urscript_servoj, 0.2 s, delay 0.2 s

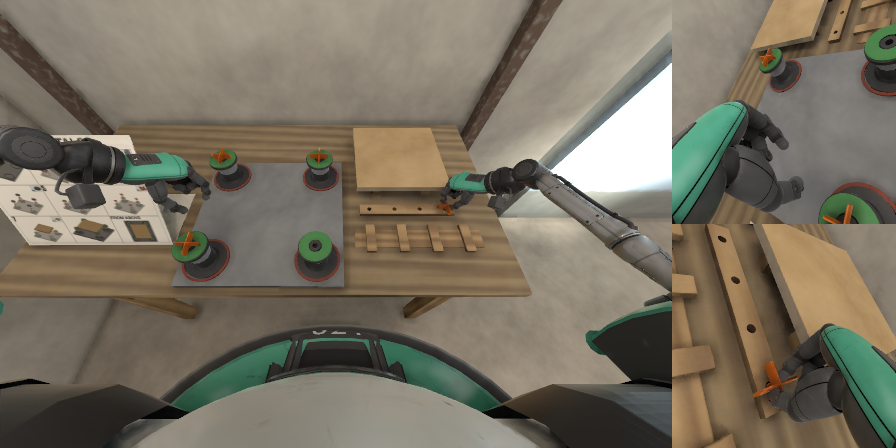R joints 31 55 -39 74 90 -49 -51, 511 -349 19, 0 0 -100, 71 71 0, 1, tips 15 36 125, 16 59 125, 7 44 67, -10 42 60, -21 41 54. L joints 63 96 -74 124 99 -42 -24, 388 304 195, 0 0 -100, -71 70 0, 21, tips 15 -22 124, 15 -72 125, 6 -43 74, -10 -40 66, -21 -39 60. Torso joints 314. Base. Head 0 55. Camera 96 0 577, 52 0 -85, 0 -100 0
servoj([0.5367, 0.9553, -0.6820, 1.2938, 1.5766, -0.8592, -0.8967]) # right
rq_move(253) # right
set_thumb([0.015, 0.036, 0.125]) # right
set_index([0.016, 0.059, 0.125]) # right
set_middle([0.007, 0.044, 0.067]) # right
set_ring([-0.010, 0.042, 0.060]) # right
set_little([-0.021, 0.041, 0.054]) # right
servoj([1.1052, 1.6719, -1.2836, 2.1557, 1.7275, -0.7379, -0.4121]) # left
rq_move(200) # left
set_thumb([0.015, -0.022, 0.124]) # left
set_index([0.015, -0.072, 0.125]) # left
set_middle([0.006, -0.043, 0.074]) # left
set_ring([-0.010, -0.040, 0.066]) # left
set_little([-0.021, -0.039, 0.060]) # left
set_torso([0.314])
set_base([0.000, 0.000, 0.0000])
set_head([-0.0005, 0.9594])

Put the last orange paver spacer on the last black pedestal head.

servoj([0.5394, 0.9682, -0.6782, 1.3134, 1.5752, -0.8680, -0.8800]) # right
rq_move(255) # right
set_thumb([0.016, 0.043, 0.123]) # right
set_index([0.017, 0.054, 0.124]) # right
set_ring([-0.010, 0.041, 0.061]) # right
set_index([0.015, -0.071, 0.126]) # left
set_middle([0.006, -0.043, 0.075]) # left
set_base([0.000, 0.000, 0.0001])
